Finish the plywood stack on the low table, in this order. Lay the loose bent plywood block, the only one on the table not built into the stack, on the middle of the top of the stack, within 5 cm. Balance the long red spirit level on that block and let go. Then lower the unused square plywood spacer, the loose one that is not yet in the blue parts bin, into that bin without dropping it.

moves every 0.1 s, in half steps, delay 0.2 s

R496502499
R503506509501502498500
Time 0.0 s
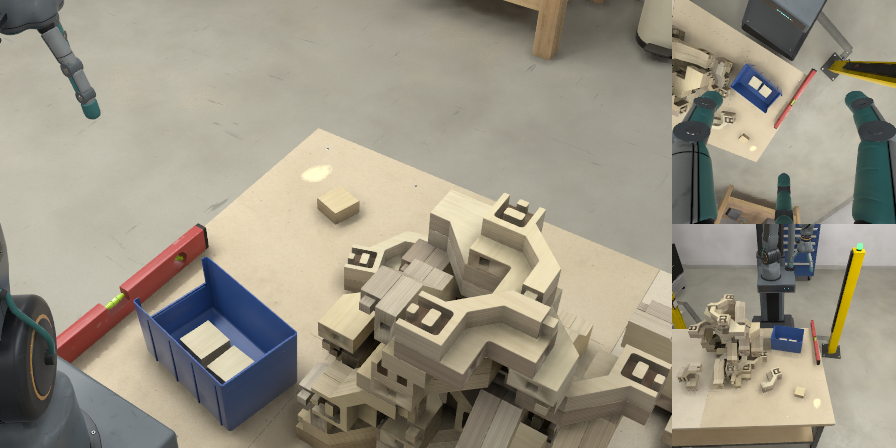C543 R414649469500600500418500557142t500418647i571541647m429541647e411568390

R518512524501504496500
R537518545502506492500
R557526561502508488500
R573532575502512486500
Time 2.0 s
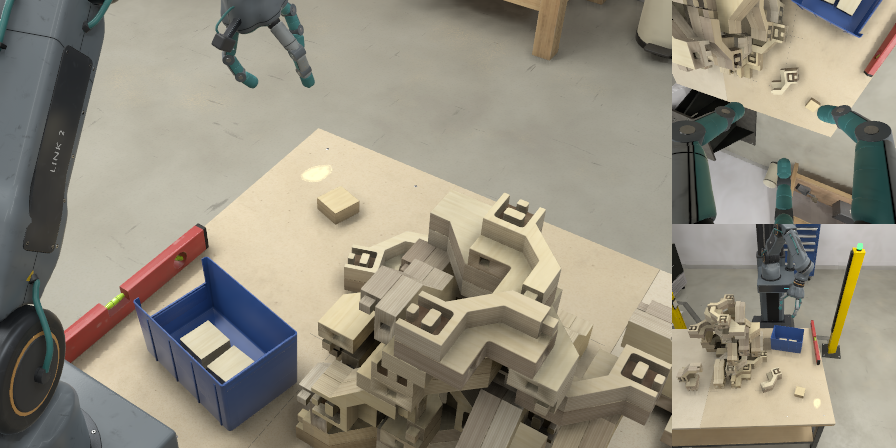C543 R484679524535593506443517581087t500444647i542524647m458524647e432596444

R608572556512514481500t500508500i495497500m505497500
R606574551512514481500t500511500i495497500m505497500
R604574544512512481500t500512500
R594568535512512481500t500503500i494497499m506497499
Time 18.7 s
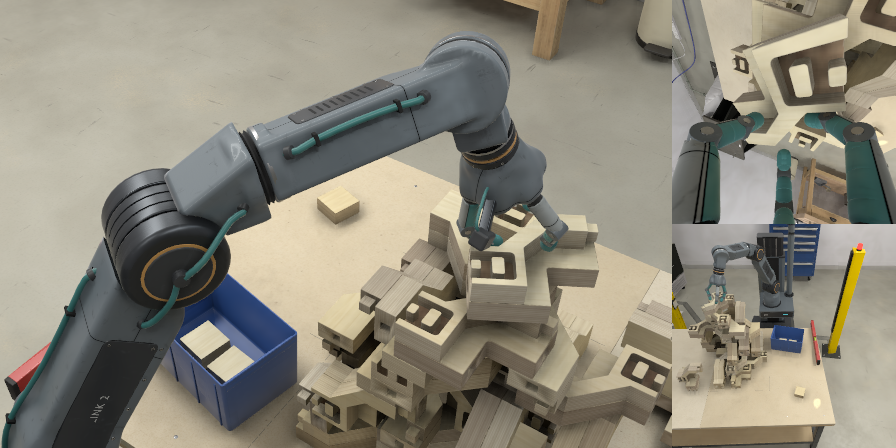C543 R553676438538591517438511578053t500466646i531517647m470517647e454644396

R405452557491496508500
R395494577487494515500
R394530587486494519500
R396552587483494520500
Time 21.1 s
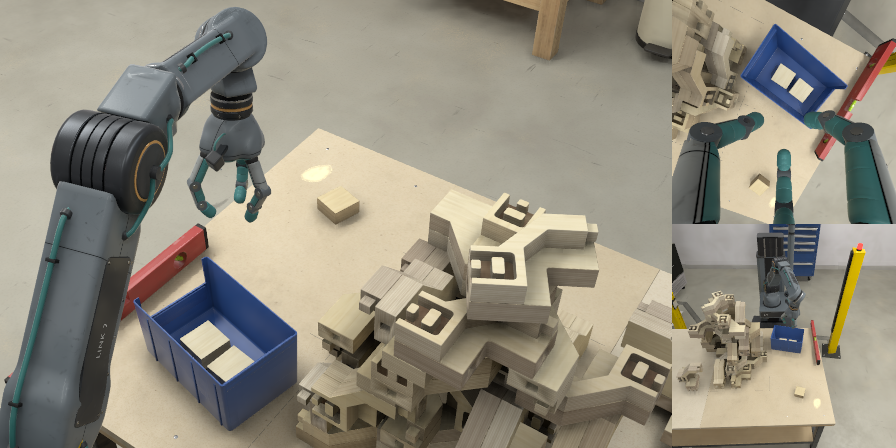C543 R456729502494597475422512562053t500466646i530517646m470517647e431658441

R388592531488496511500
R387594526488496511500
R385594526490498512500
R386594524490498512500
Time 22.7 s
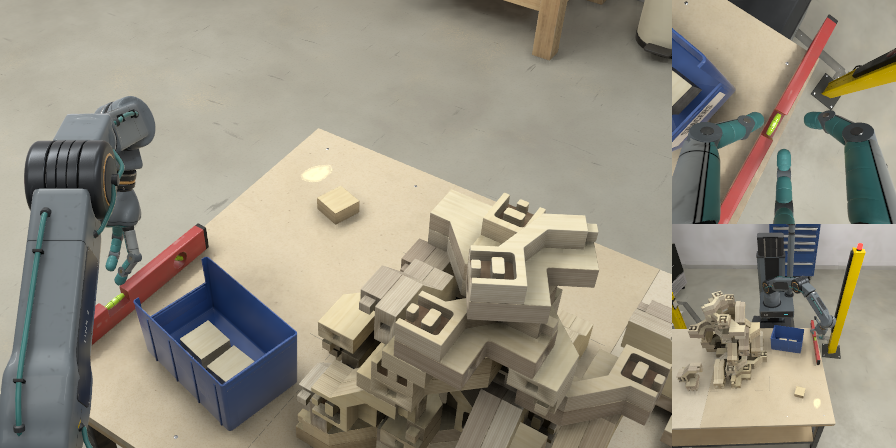C543 R401774514480588457417508556053t500466646i530517646m470517647e411685465

hold
hold
R499502498
R501504496
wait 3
R498520499
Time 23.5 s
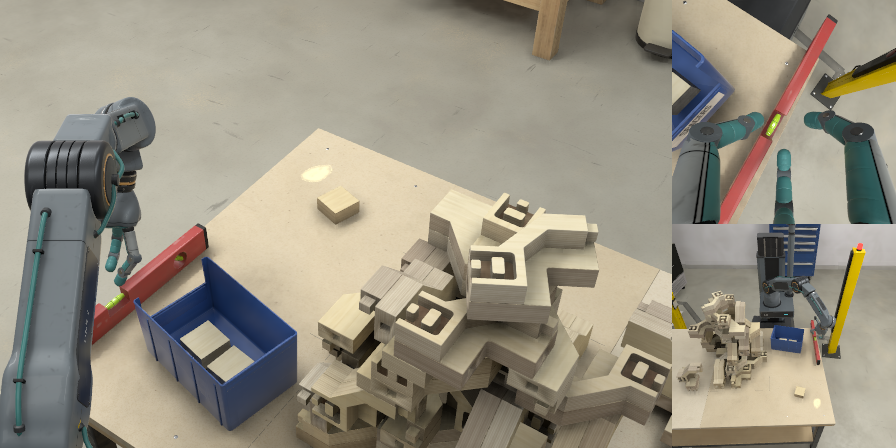C543 R401774513479588457418508556053t500466646i530517646m470517647e411685465

R498538499
R496560499
R496570499
R497572497
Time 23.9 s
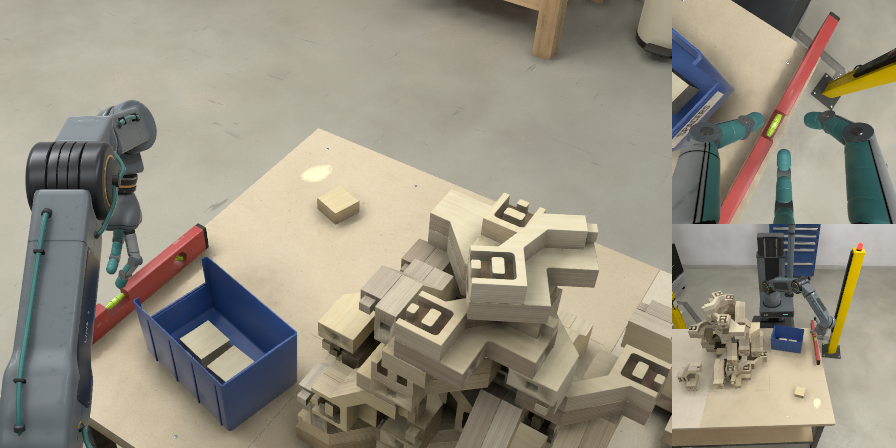C543 R401776513480588457417508556053t500466646i530517646m470517647e411687466

R497564495
R497554495
R499540496
R501528498
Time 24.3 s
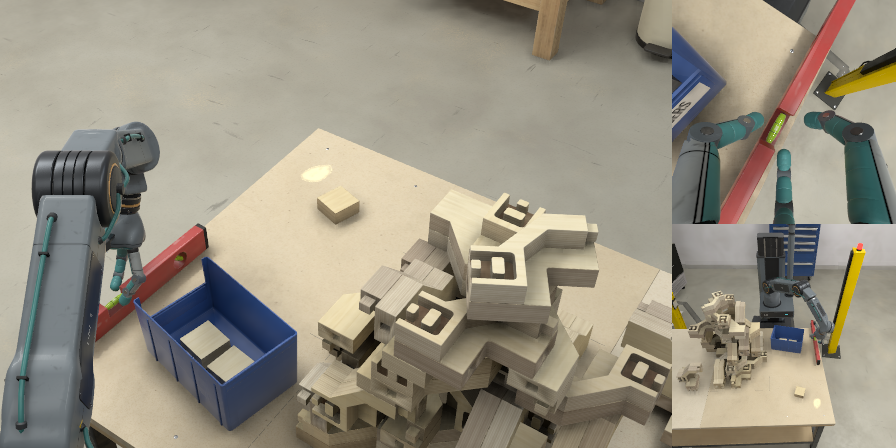C543 R401787513479588457417508556053t500466646i530517646m470517647e411692469

hold
hold
Rt500505500i495497500m505497500
Rt500511500i490494500m511494500
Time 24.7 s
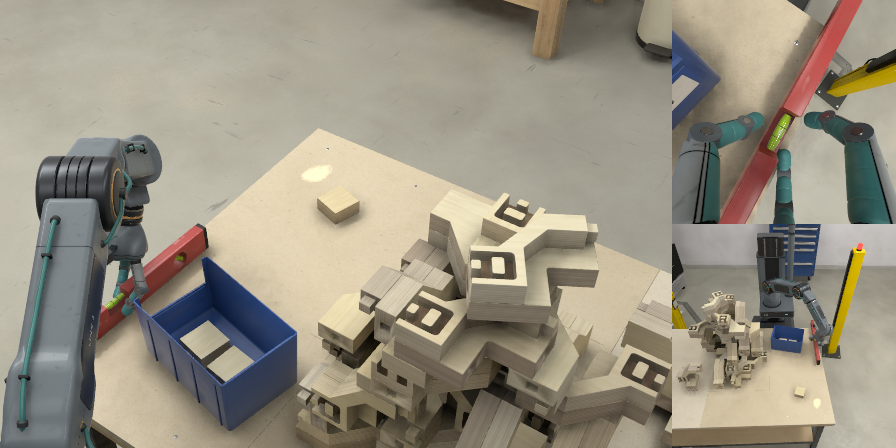C543 R401792513479588457417508556053t500466646i530517646m470517647e411695470

Rt500511500i490494500m511494500
Rt500511500i490494500m511494500
Rt500502499i497498498m503498498
Rt500507496i490494494m510494494
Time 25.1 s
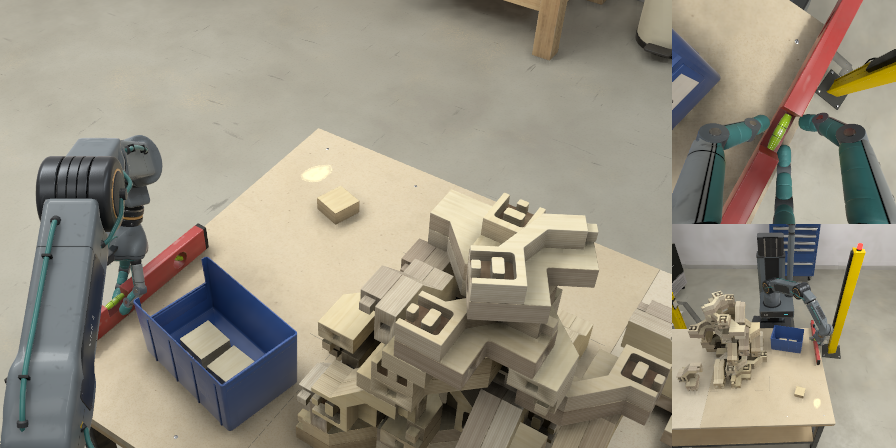C543 R401792513479588457418508556035t500474646i522513647m478513647e411695470

Rt500515492i482489488m518489488
Rt500520490i478487486m522486485
R499498498t500519491i483488489m517488488
R499492498t500521490i487488491m513487490
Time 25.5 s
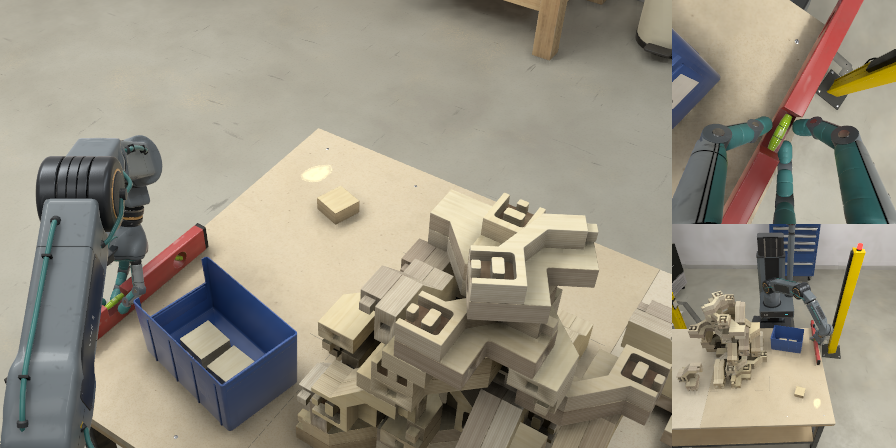C543 R401793513479588457418508556022t500476646i514510643m487510643e411695470

R499482498m511488492
R496470499
R496462499
R496448499
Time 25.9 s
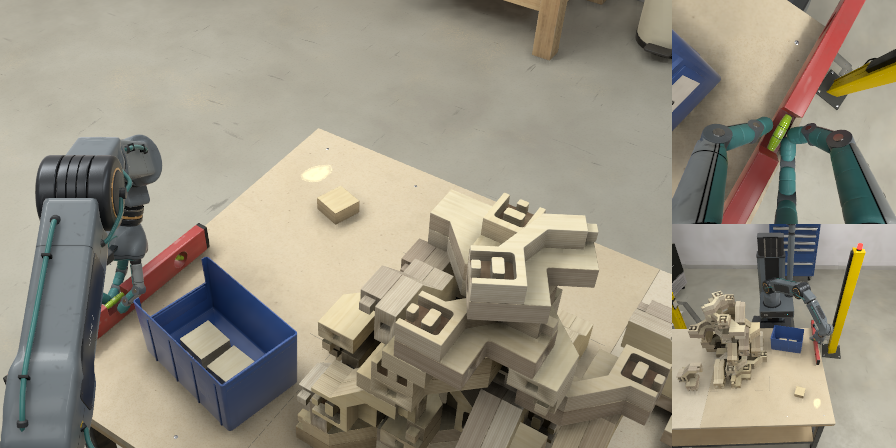C543 R401792513479588457418508556015t500477646i506510641m494509641e411694470

R496440499
R498440499
R498452499
R498468499
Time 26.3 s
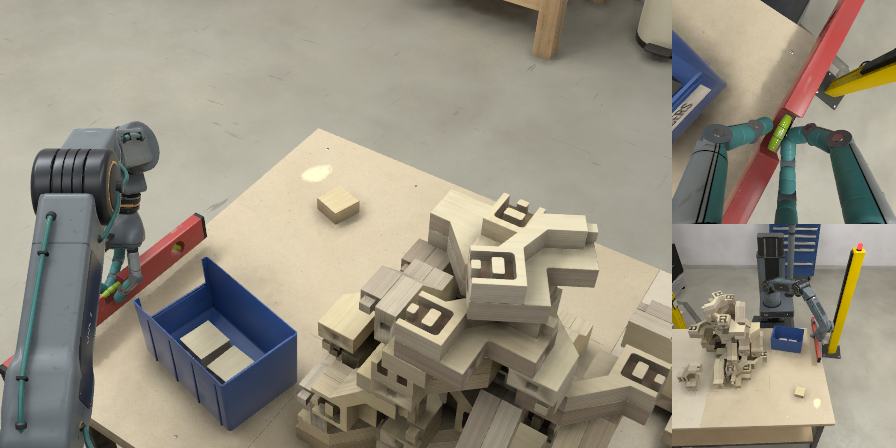C543 R401784513479588458418508556015t500477646i506510641m494509641e411690468

hold
Rm512487490
hold
hold
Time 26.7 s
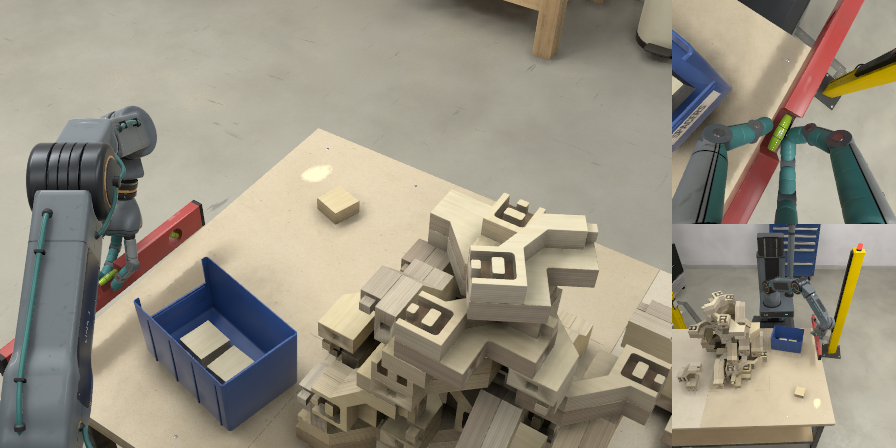C543 R401777513479588457418508556015t500477646i506510641m494509641e411687466

R509484499499508498500
R520464502501516498500
R537440503501528498500
R549420503501538498500
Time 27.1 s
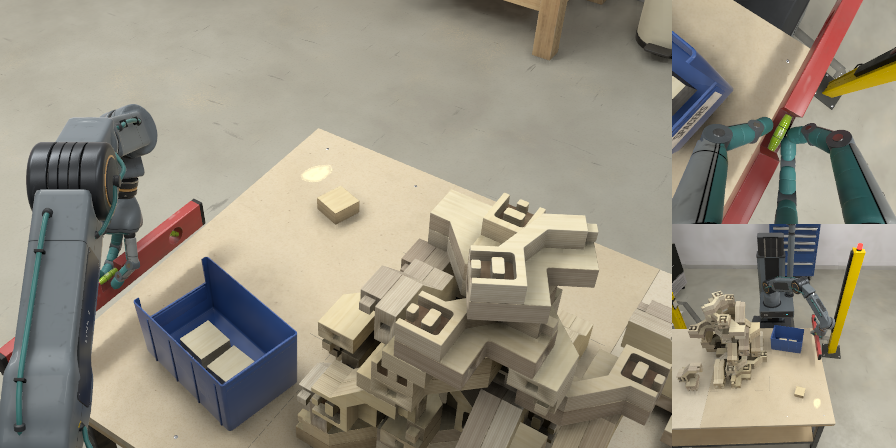C543 R402776513479588458419508558015t500477646i506510641m494509641e411686466

R562404502501546498500
R571396501501552498500
R574394498501556498500
R575396494500556500500
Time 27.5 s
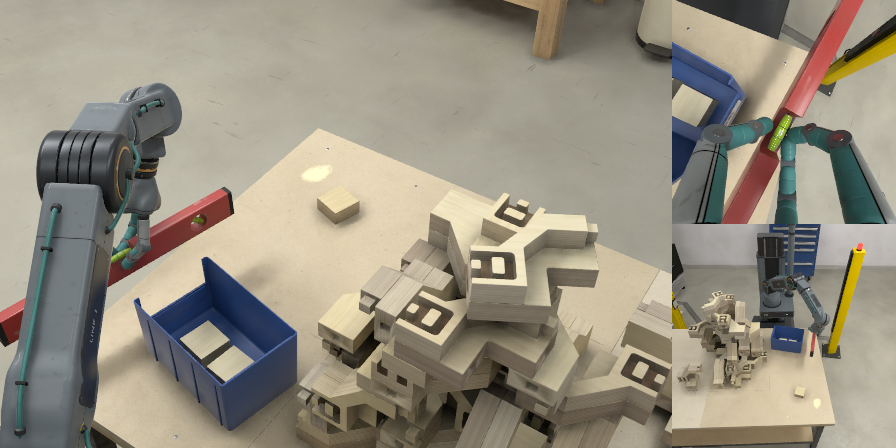C543 R412761514470589465436508576014t500477646i506510641m494509641e419676460

R574396489500556500500
R575398487498556499500
R576398484498556499500
R577398482498556499500
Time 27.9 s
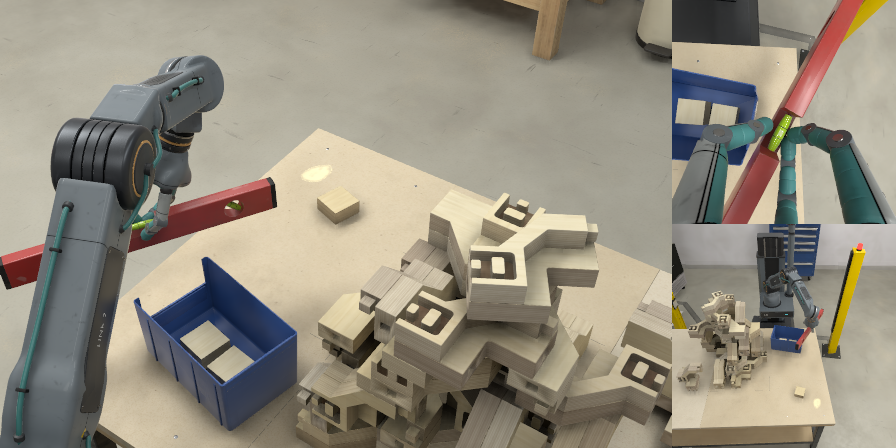C543 R424745513461589475460508591014t500477646i506510641m494509641e426669453

R578400478500556500500
R579402474500556500500
R580408472500556500500
R578410470500556500500
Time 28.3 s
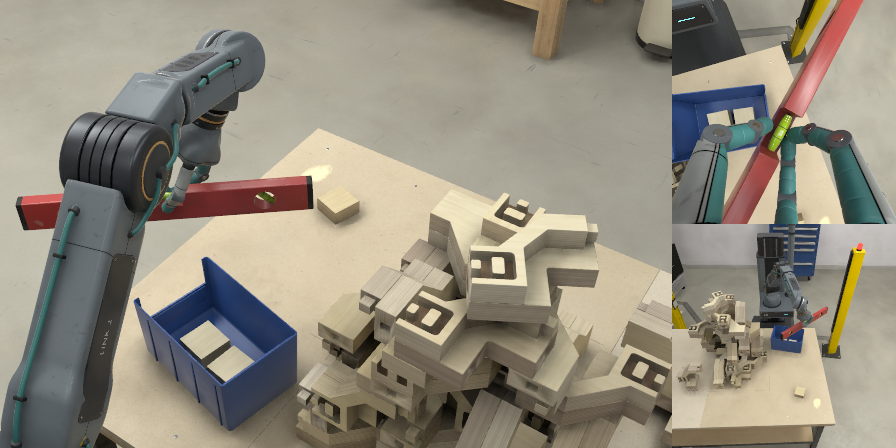C543 R437729510455589489492509599014t500477646i506510641m494509641e433660443

R577412467500556500500t500520491i489487491
R578410465500556500500
R579412461500556500500
R579412461498556499500
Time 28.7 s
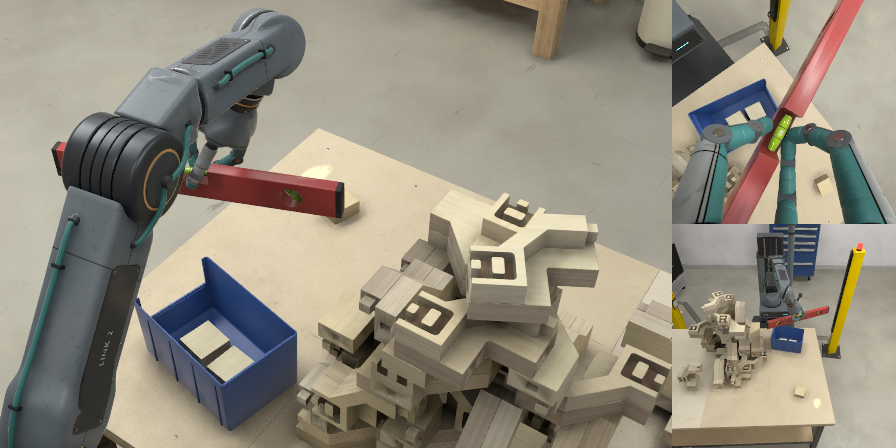C543 R451713505454589504524508597014t500477646i506509641m494509641e438653432

R579416459498556499500
R580418458498556499500
R579422453501556498500
R578426451501556498500
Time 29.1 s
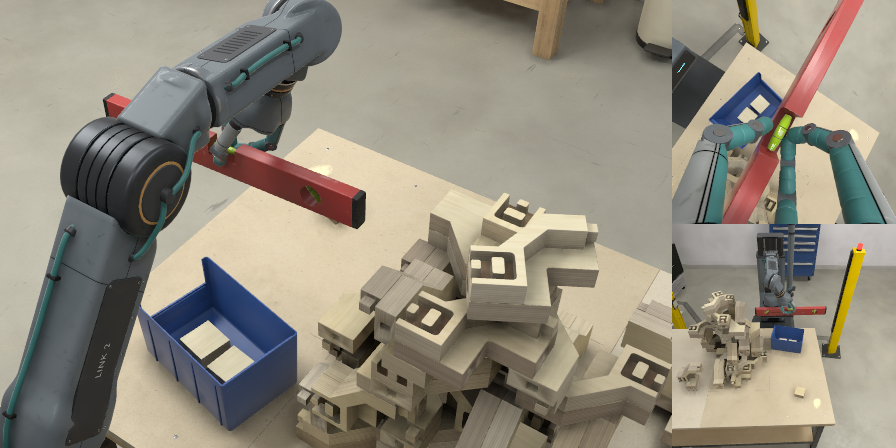C543 R467697498458589520557509582014t500477646i506509641m494509641e441647421

R577432448501556498500
R580438445500556500500
R581440441500558500500
R581442439500558500500
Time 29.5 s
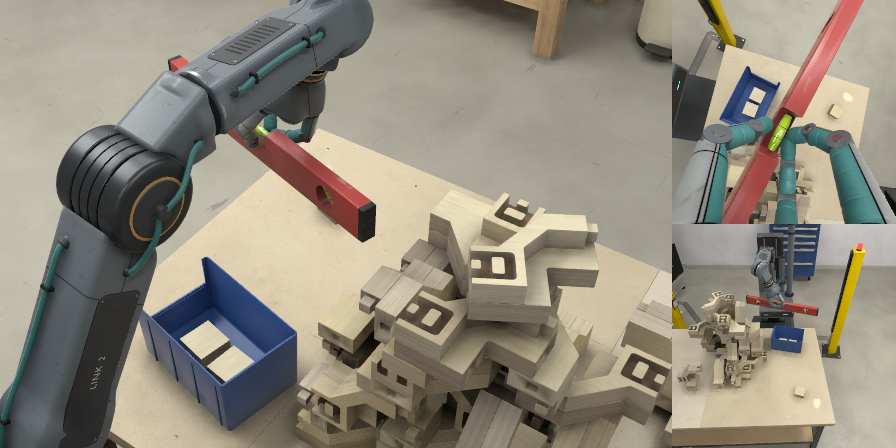C543 R479687491465589531577508563014t500477646i506509641m494509641e442645414

R581442439500556500500
R582446437500556500500
R583452435500556500500
R581456433499556498500
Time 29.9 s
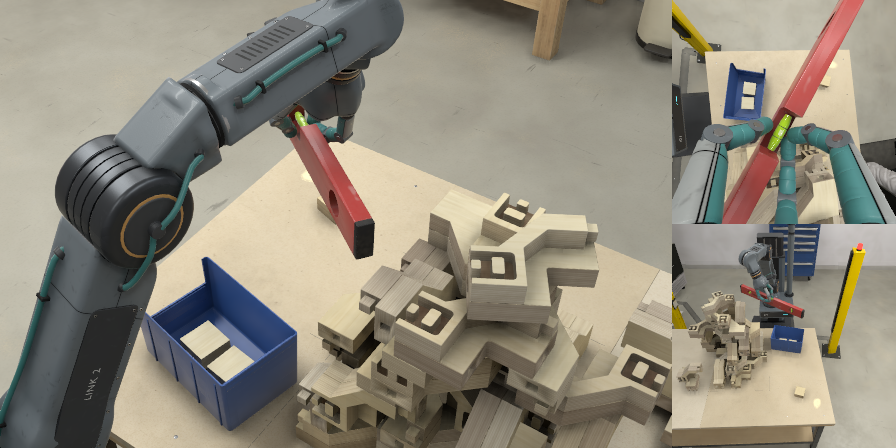C543 R493677481477588540593509534014t500477646i506509641m494509641e444643407

R580460430499556498500
R579464428501556498500i490486491m511488491
R579468428500558500500
R579472426500558500500i490488492
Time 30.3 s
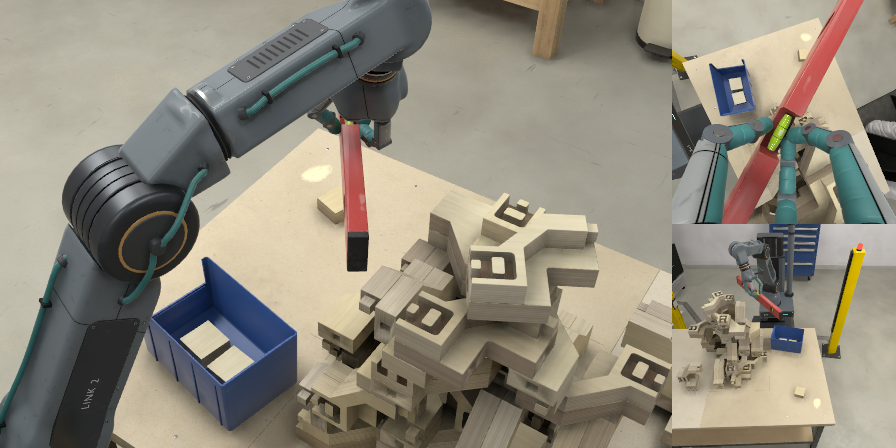C543 R507669470491589545600509503014t500477646i506509641m494509641e446642402

R577474427500556500500
R575476425501556498500i490488491
R577478421501556498500
R578484417501558498500
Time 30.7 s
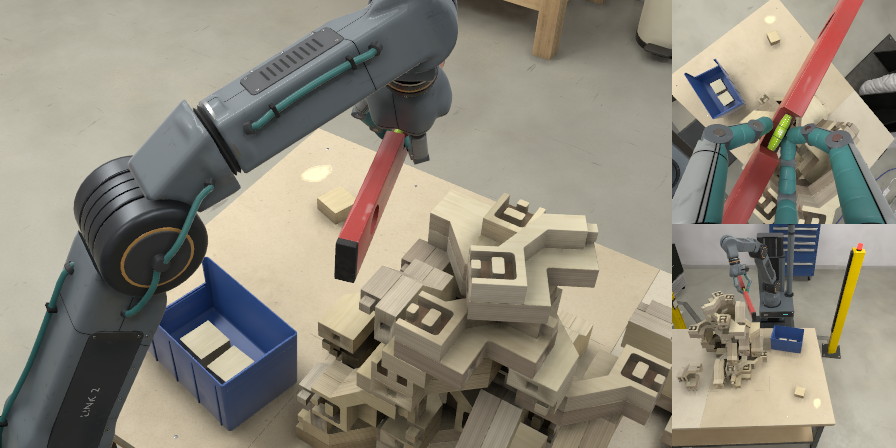C543 R523664456507589546594509467014t500477646i506509641m494509641e449642397

R580492416501558498500
R582500416501556498500
R583506419501554498500
R581512420500552500500
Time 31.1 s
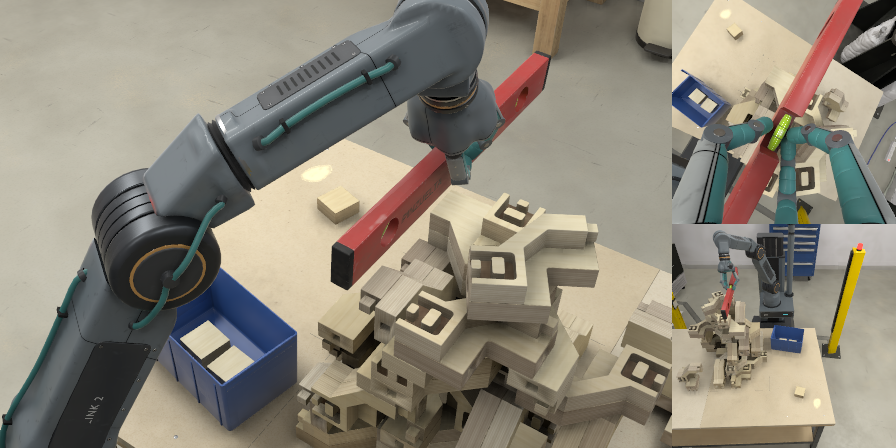C543 R535661444521588542581509442014t500477646i506509641m494509641e452643395

R570518427498546499500
R554520439498538499500
R536518457498526499500
R520514470500518500500
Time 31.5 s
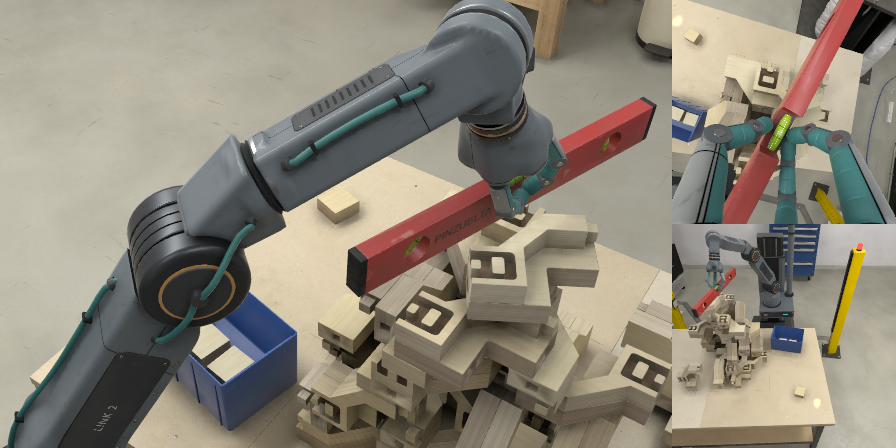C543 R549663432531589534561509421014t500477646i506509641m494509641e460646392

R507512483
hold
hold
hold
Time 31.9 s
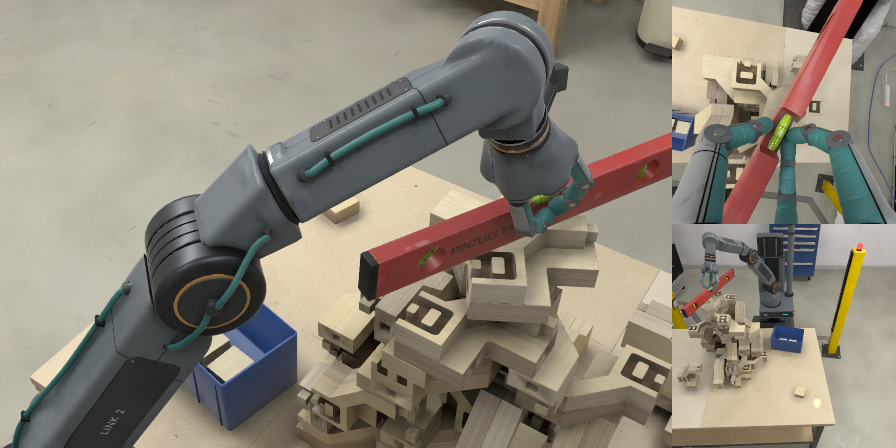C543 R554665427534589531552509415014t500477646i506509641m494509641e463648392

hold
R492522498501500496500
R497540497504498495500
R495546496504498495500
R495544496t500515494i492492494m509491494
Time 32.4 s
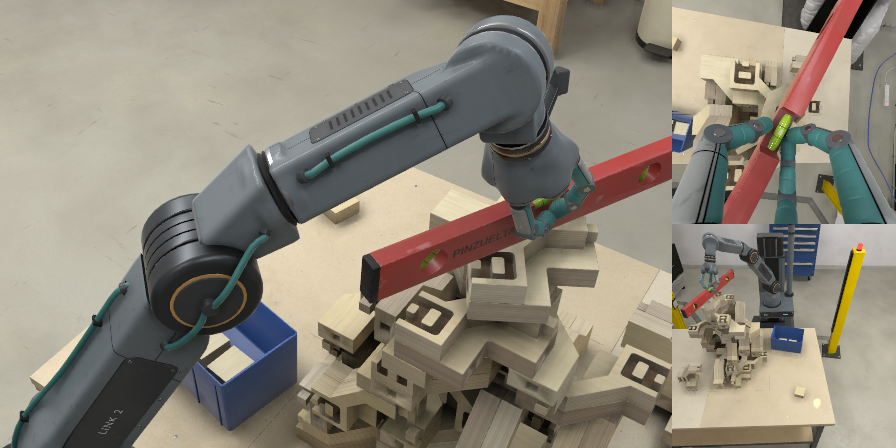C543 R554666427535588531553509415014t500477646i506509641m494509641e463648391

R494530498t500505498i497497498m503497498
R494516498501500498500t500499500i501500500m499500500
Rt500497500i503502500m497502500
Rt500496499i504503500m495503500
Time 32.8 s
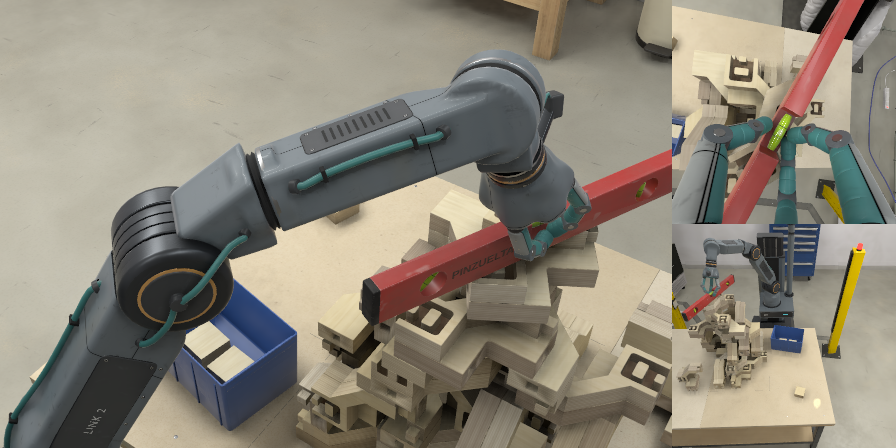C543 R555672427536587532553509416015t500476646i506510641m494509642e457644389

Rt500488499i516507503m484507503
Rt500488500i518506504m482506504
Rt500495501i517505504m484505504
Ri510502503m490502503
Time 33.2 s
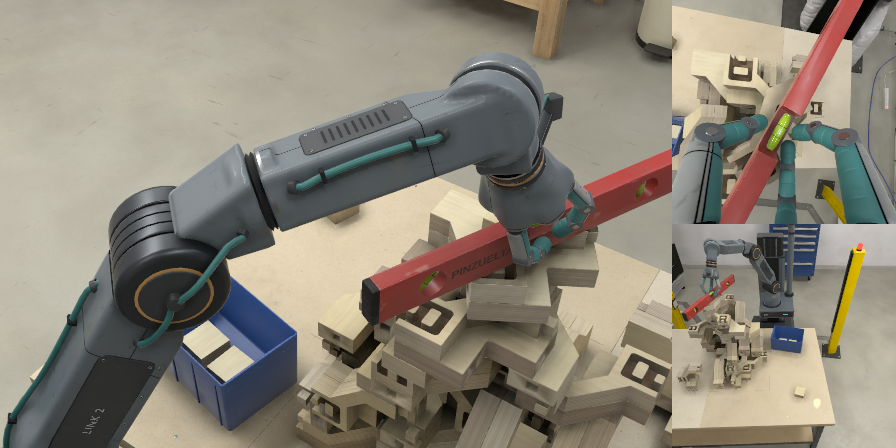C543 R555673427537587532553509416033t500467646i515514643m485514643e456644389

Ri506501502
Rm497500501
hold
hold
hold
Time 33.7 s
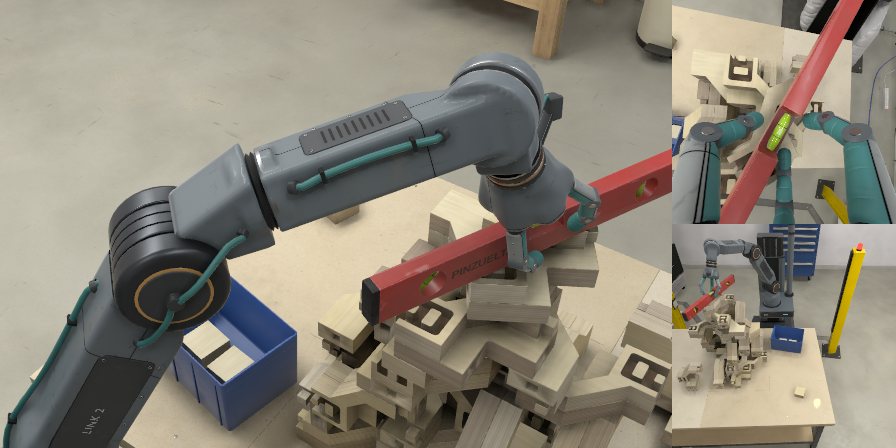C543 R555673427536587532553509416052t500465647i529517647m471517647e456644389

hold
R492502500
hold
R492500500
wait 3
R490484497501500496500
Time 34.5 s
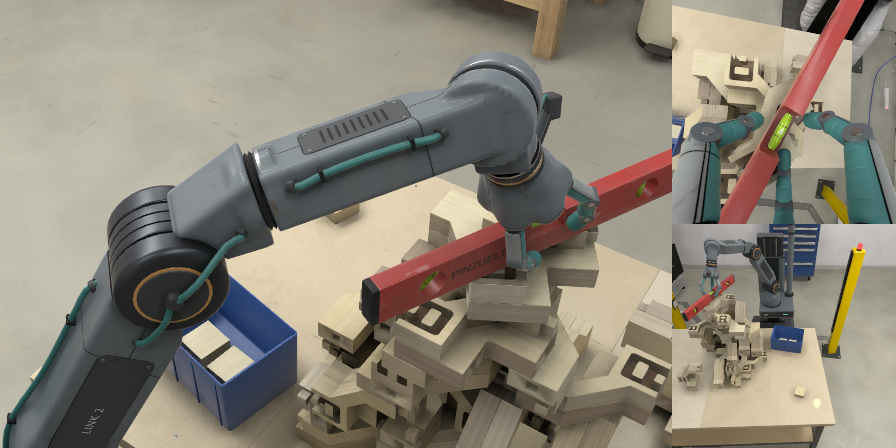C543 R554673427536587532553509416052t500465647i529517647m471517647e456644389

R487460494502502494500
R482430490503502490500
R477412493502500488500
R470396508501496482500
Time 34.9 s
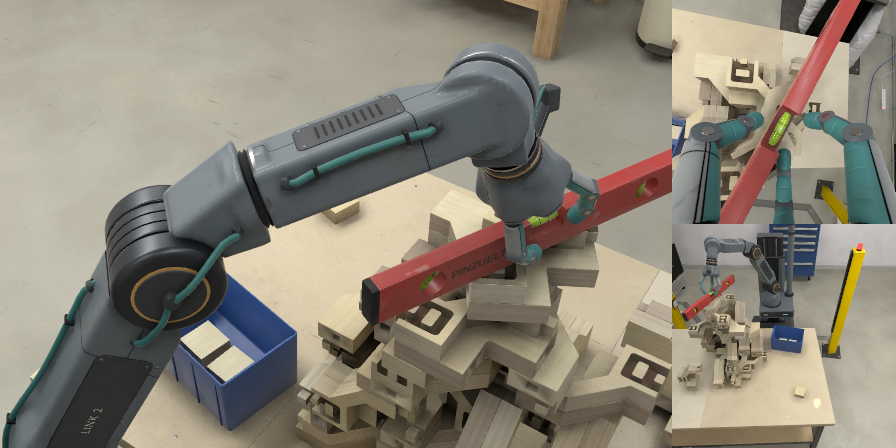C543 R554669427538586533553508416052t500465647i529517647m471517647e455644389

R465396533500492479500
R464426570498488480500
R468468605495484484500t500499500i502501500m498501500
R474508626493482488500
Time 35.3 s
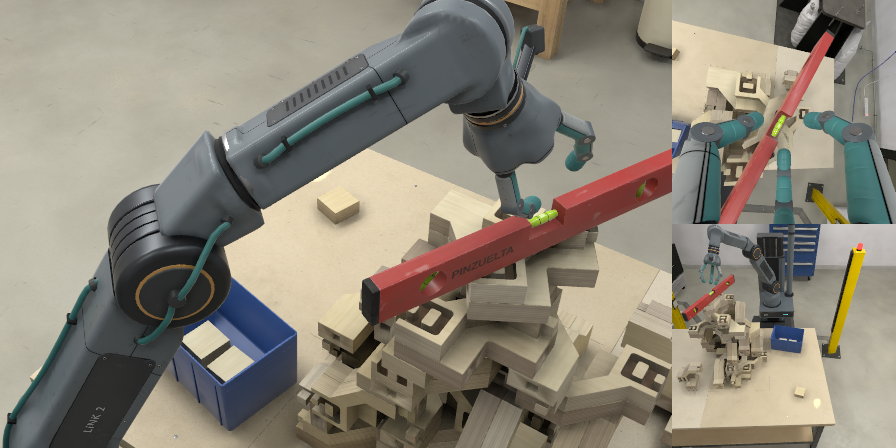C543 R551651429546582534556503417052t500465647i529517647m471517647e456644390

R477532631494484492500t500497500i503502500m496502500
R479550630495484494500
R479560630495486494500t500496500i504502500m496502500
R478566627496486493500t500497500
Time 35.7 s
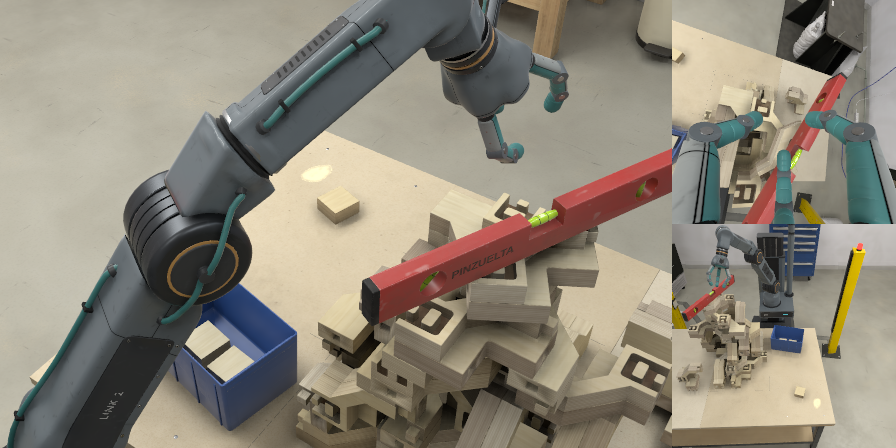C543 R548652452547581535564496423058t500463647i532519647m468518647e459648403

R478570627496486493500t500495500i504502500m496503500
R478572627496488493500m497502500
R475576628495488494500t500496500i504502500m496503500
R474578626495488494500t500497500
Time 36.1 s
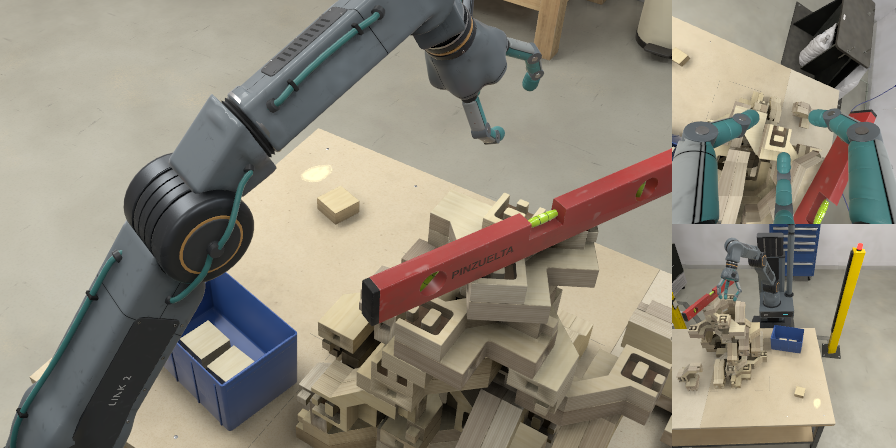C543 R546662474547580537570491429067t500458647i536521647m464521647e458651412

R471578621496488493500t500496500i504502500m496502500
R468580618497488491500i503502500
R465586615497488491500t500496500i504502500m496502500
R466590611497490491500i503502500
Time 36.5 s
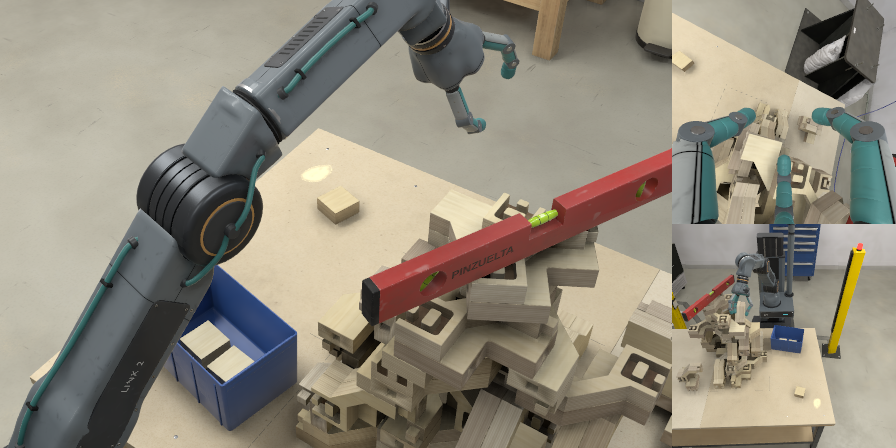C543 R544672493547580537573487433074t500455647i539522647m461523647e458656421

R465594607499490491500t500496500i504502500m496502500
R464596604499490491500
R460598603499488491500t500496500i504502500m496502500
R454596601499488491500
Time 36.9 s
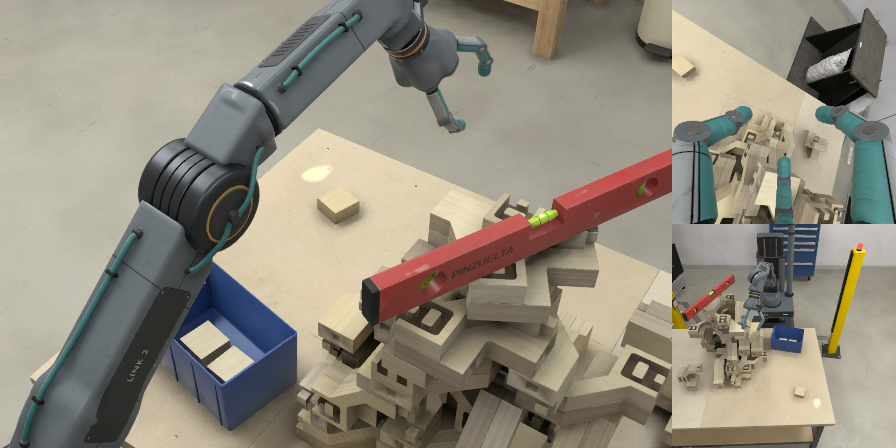C543 R540686512549578538576482438082t500451647i543524647m457524647e457661431

R451596598499488491500t500496500i504502500m497502500
R450598595499488491500
R450600595501488490500t500496500i503502500m496502500
R449604591501488490500m497502500
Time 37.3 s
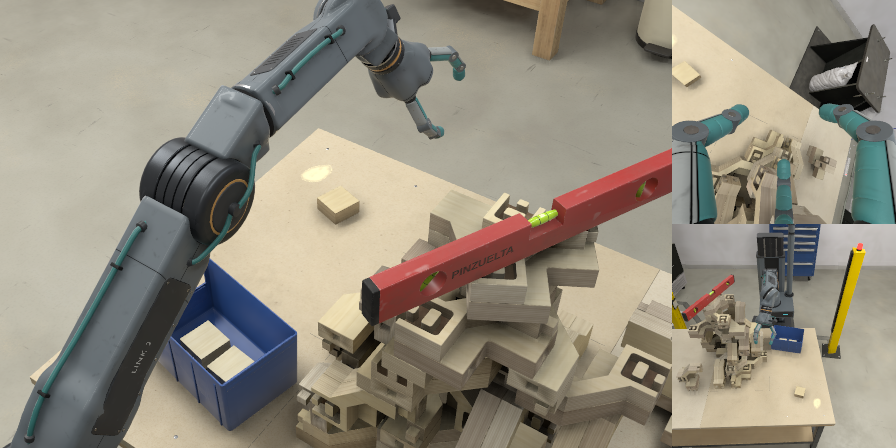C543 R534702529550577540579478443090t500447647i546526647m454526647e455668440

R449606585501488490500t500497500i502502500
R446608580501488490500
R446612575501488490500
R444614573501488490500
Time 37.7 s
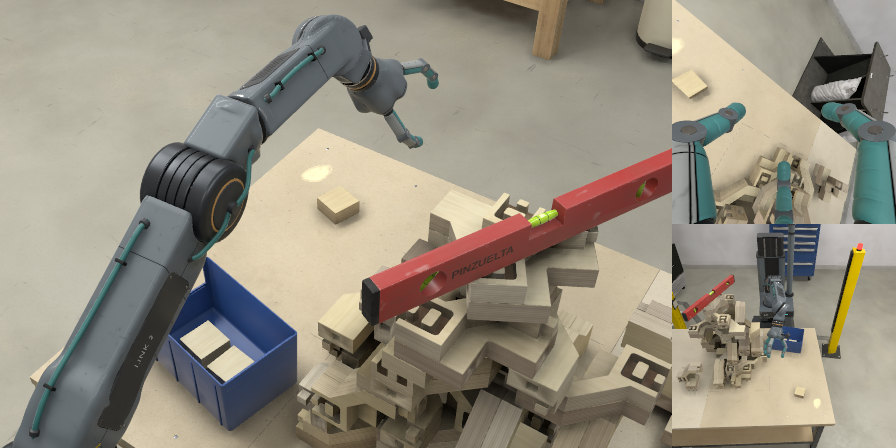C543 R527718545551574543582474449097t500443647i549528647m451528647e452676449

R442614572501486490500
R443612570501486490500
R442612568503486490500
R439616563503486490500
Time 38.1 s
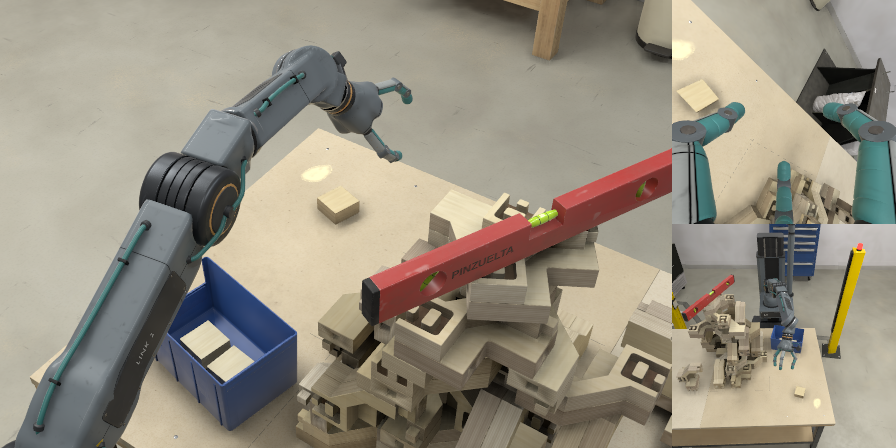C543 R518739560552571548584469456098t500443647i549529647m451528647e448689459

R436618560503484490500
R436616553503484490500
R440608546505484491500
R447592536504486493500
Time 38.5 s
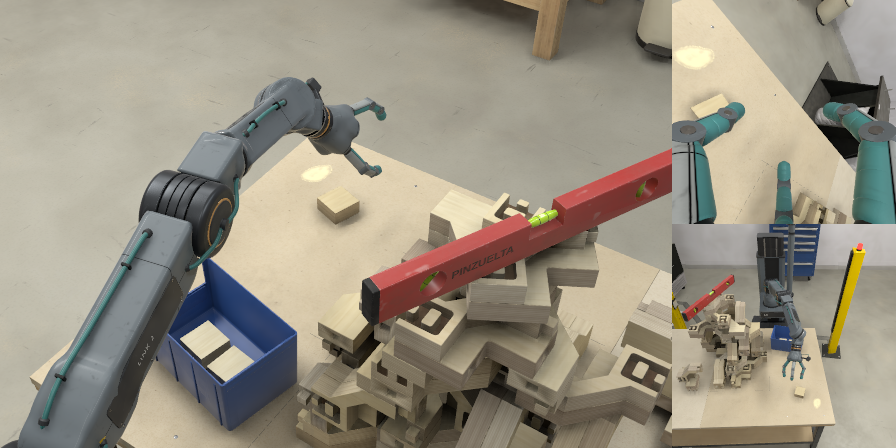C543 R510755571551568552585465462098t500443647i549529647m451528647e446699465

R455574524504488495500
R467554513
R474536504501494498500
R482522497501496498500
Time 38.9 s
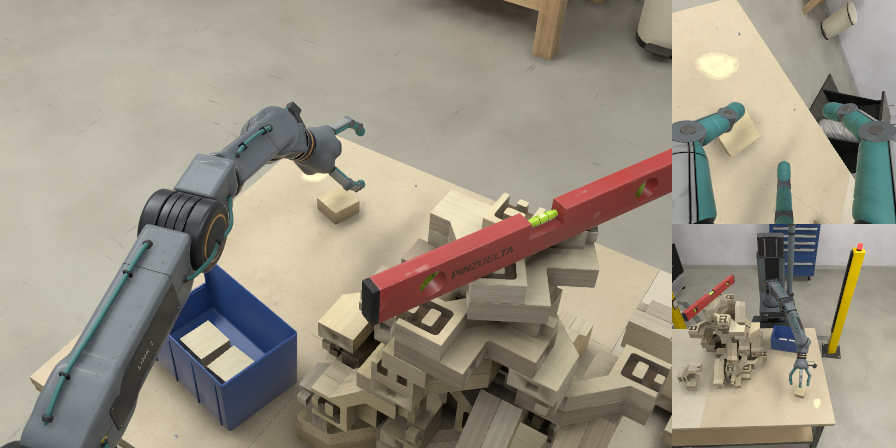C543 R502771578549565557587463468098t500443647i549529647m451528647e442712470

hold
hold
hold
hold
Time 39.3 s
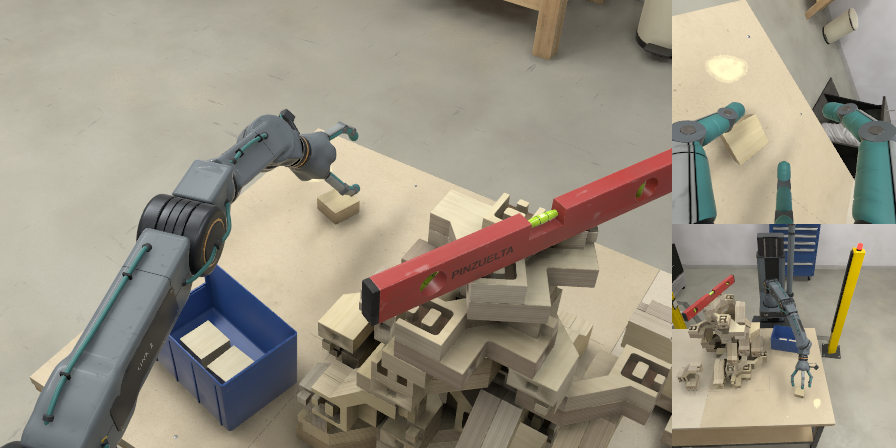C543 R500773579549565558587462469098t500443647i549529647m451528647e442714470

R497518489500502500500
R498538487
R498560485
R498568485
R496568486
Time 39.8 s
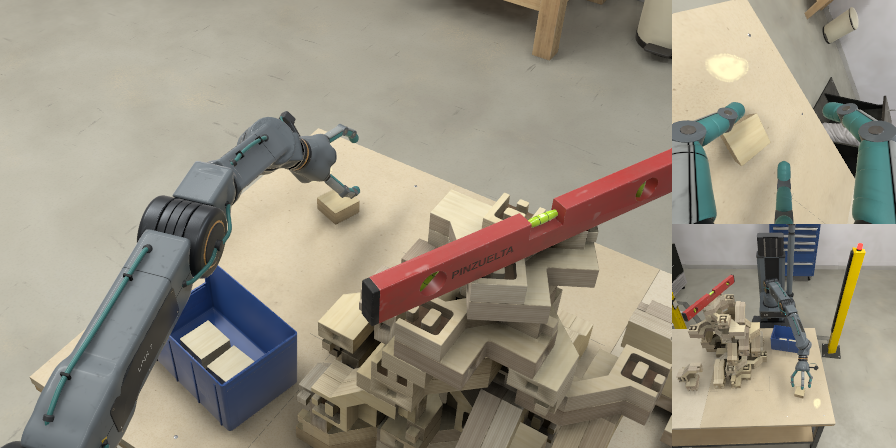C543 R501777579549565558587462469098t500443647i549529647m451528647e442717471

R494564486
R493552488
R493542488
R493526488
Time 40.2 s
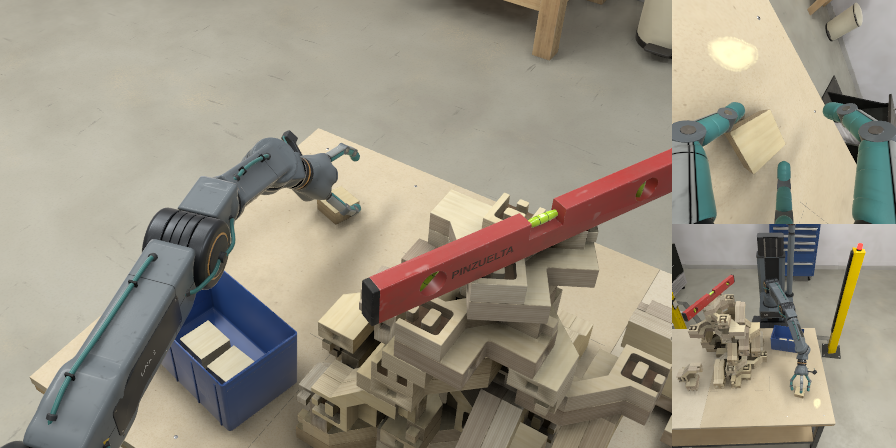C543 R501788578549565558587462469098t500443647i549529647m451528647e443723471

R493514488
hold
Rt500507500i495497500m505497500
Rt500513500i490494500m510494500
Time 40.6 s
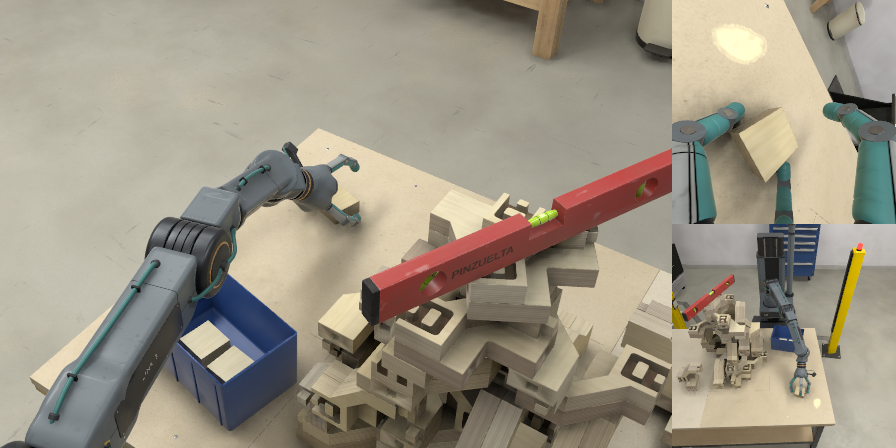C543 R501792579549565558587462469098t500443647i549529647m451528647e443726471

Ri490494500m510494500
Rt500510500i490494500m510494500
Rt500511500i490494500m510494500
Rt500501500i499499500m501499500
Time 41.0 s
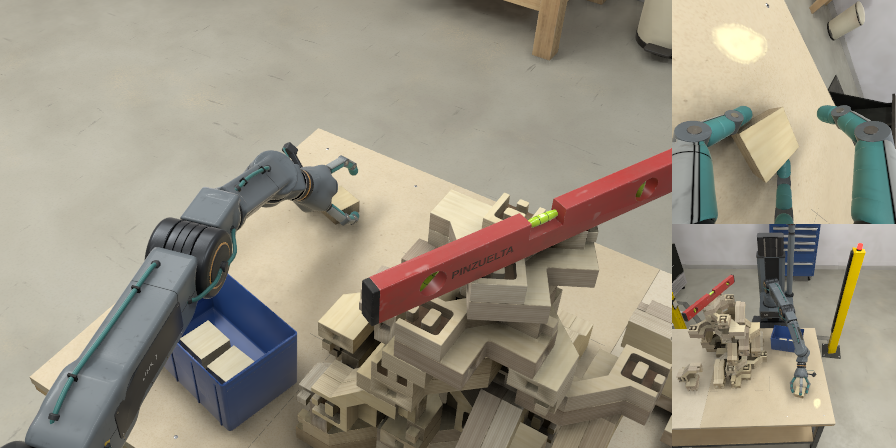C543 R501792579549565558587462469079t500453647i542524647m458524647e443726471

Rt500506498i493496498m508495498
Rt500511497i488493496m516489495
Rt500516496i482490494m520487493
R493492488i487492496
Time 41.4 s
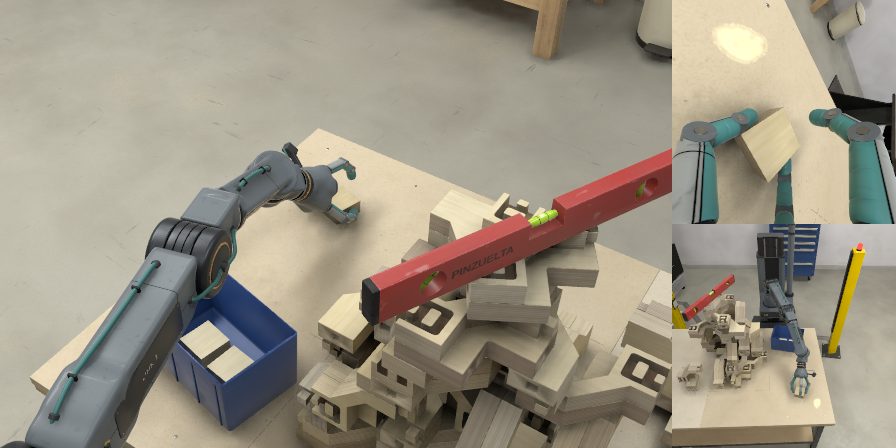C543 R501792579549565558587462469068t500458647i535520647m463522647e443726472

R493482488t500519496i489494497m517482494
R493470488i494497499m515480495
R495460488m513478495
R495450490i499499500m514477494
